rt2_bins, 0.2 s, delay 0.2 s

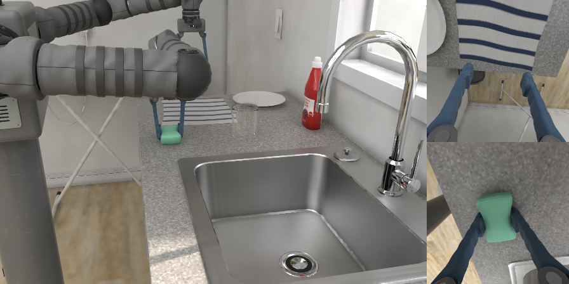R 428 44 932, 0 0 -100, 99 -12 0, 42. L 594 409 1056, 0 0 -100, -98 18 0, 91. Camera 213 -1062 1373, 28 88 -39, 95 -30 0

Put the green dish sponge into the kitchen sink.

0 130 124 150 128 128 128 173 128 128 128 128 128 128 68
